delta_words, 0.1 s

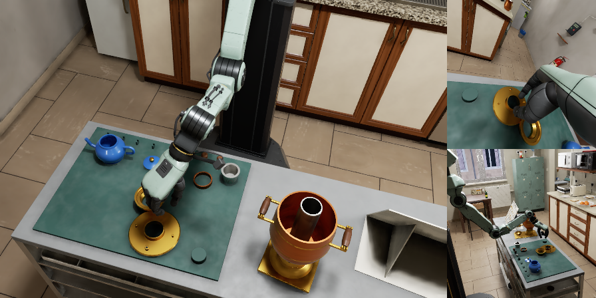R -113 957 584, 0 100 0, -76 0 -66, 11, tips 19 35 148, 21 77 150, 8 53 89, -13 48 80. Base. Camera 1093, 3 77 64, 100 -4 0

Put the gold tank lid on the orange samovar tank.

R left 28 down 14 near 12 cw 7 tipleft 1 close 1t500500500i500500500m500500500r500500500 B500500500
